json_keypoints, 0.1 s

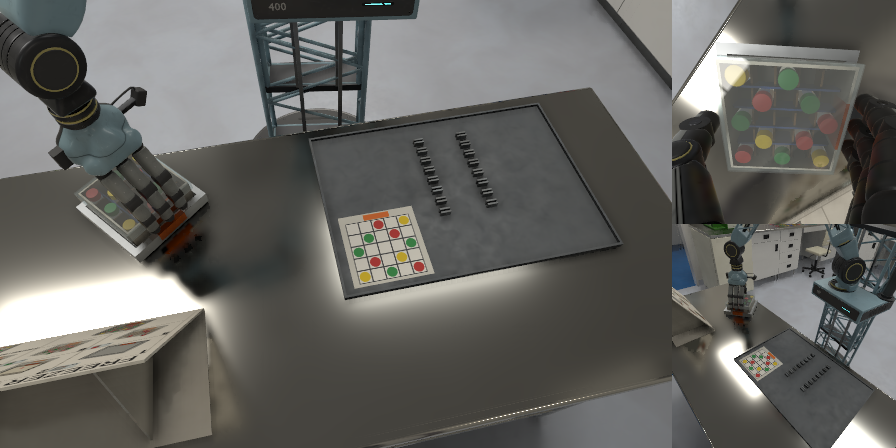R 555 -309 946, -1 1 -100, 64 77 0, 149, tips 0 -86 176, 30 86 179, 0 86 179, -30 85 178. Camera 1022 31 1583, -51 2 -86, 4 100 0
{"arm": {"points": [556.6, -310.4, 1065.7, 501.3, -373.9, 945.6, 608.7, -244.0, 945.8], "thumb": [0.0, -86.1, 176.2], "index": [30.3, 85.8, 178.8], "middle": [0.0, 85.7, 178.7], "ring": [-30.3, 84.7, 178.0]}}

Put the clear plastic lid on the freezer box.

{"arm": {"points": [556.6, -310.4, 1065.7, 500.1, -375.3, 945.6, 609.9, -242.5, 945.9], "thumb": [0.0, -91.4, 176.3], "index": [30.3, 88.4, 178.7], "middle": [0.0, 88.3, 178.6], "ring": [-30.3, 87.4, 178.1]}}
